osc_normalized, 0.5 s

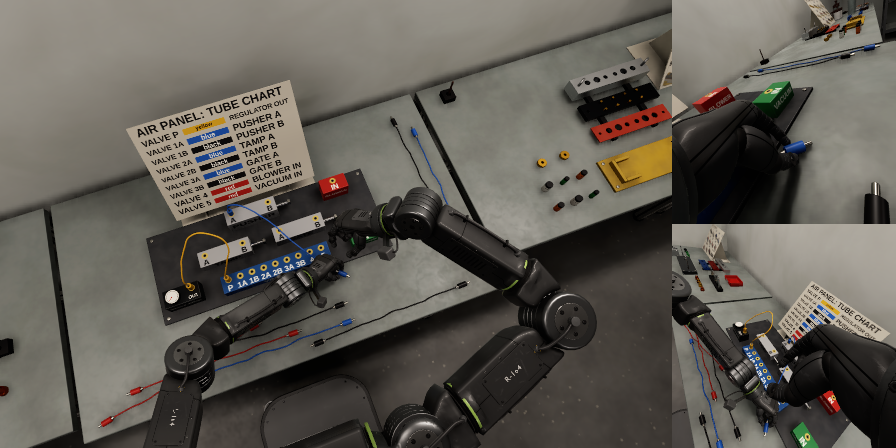R 426 -217 381, -24 35 -91, 81 58 1, 14, tips 13 21 104, 13 58 105, 5 37 62, -8 34 55, -18 33 50. L 464 -224 18, -16 -40 -90, -69 70 -19, 4, tips 13 -28 105, 13 -53 105, 6 -37 63, -8 -33 55, -16 -32 46. Base. Camera 186 -123 1220, 33 -11 -94, -34 -94 -1

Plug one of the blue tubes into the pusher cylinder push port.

[0.003, -0.002, -0.001, 0.000, 0.000, 0.000, 0.65, 0.000, 0.000, 0.000, 0.000, 0.000, 0.000, 0.000, 0.000, 0.000, 0.000, 0.000, 0.000, 0.000, 0.000, 0.000, 0.002, -0.001, -0.002, 0.000, 0.000, 0.000, 1.00, 0.012, -0.083, -0.028, 0.018, 0.078, -0.025, 0.000, -0.001, -0.030, -0.002, 0.004, -0.029, 0.003, 0.002, -0.029, 0.000, 0.000, 0.000]
